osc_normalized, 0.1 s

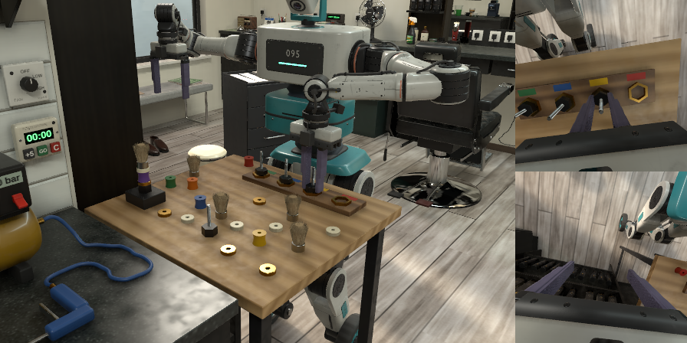R 256 -422 180, 0 0 -100, 0 100 0, 128. L 359 212 36, 0 0 -100, 7 100 0, 31. Base. Camera 1379 803 542, -74 -56 -37, -61 80 0

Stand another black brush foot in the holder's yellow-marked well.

[0.000, 0.000, 0.000, 0.000, 0.000, 0.000, -1.00, 0.000, 0.000, 0.000, 0.000, 0.000, 0.000, 0.16, 0.000, 0.000, 0.000]
